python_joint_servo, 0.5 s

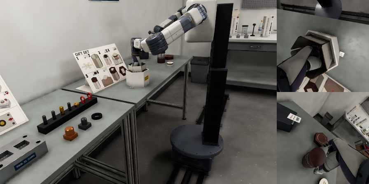R joints 98 77 -125 121 -120 99 -26, 364 -461 957, 0 0 -100, -26 -96 1, 62, tips 15 -5 125, 15 100 125, 6 44 74, -10 40 66, -21 39 59. L joints 57 49 -78 110 -120 74 101, 501 214 908, 59 30 -75, 50 59 63, 0, tips 33 -78 94, 30 -110 121, 5 -40 64, -10 -38 59, -22 -37 54. Torso joints 785. Base. Camera 114 1513 1327, 23 -89 -39, -97 -23 -5
right.servo_j([1.710, 1.343, -2.182, 2.114, -2.097, 1.734, -0.454])
right.gripper.move(0.062)
right.move_thumb(0.015, -0.005, 0.125)
right.move_index(0.015, 0.100, 0.125)
right.move_middle(0.006, 0.044, 0.074)
right.move_ring(-0.010, 0.040, 0.066)
right.move_little(-0.021, 0.039, 0.059)
left.servo_j([0.994, 0.859, -1.353, 1.919, -2.088, 1.300, 1.765])
left.gripper.move(0.000)
left.move_thumb(0.033, -0.078, 0.094)
left.move_index(0.030, -0.110, 0.121)
left.move_middle(0.005, -0.040, 0.064)
left.move_ring(-0.010, -0.038, 0.059)
left.move_little(-0.022, -0.037, 0.054)
torso.move(0.785)
base.move(0.000, 0.000, 0.000)

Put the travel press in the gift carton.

right.servo_j([1.659, 1.316, -2.196, 2.084, -2.122, 1.682, -0.424])
right.gripper.move(0.072)
right.move_thumb(0.015, -0.012, 0.123)
right.move_index(0.015, 0.106, 0.124)
right.move_middle(0.006, 0.044, 0.073)
left.servo_j([1.148, 0.891, -1.248, 2.031, -1.910, 1.496, 1.796])
left.move_index(0.029, -0.110, 0.121)
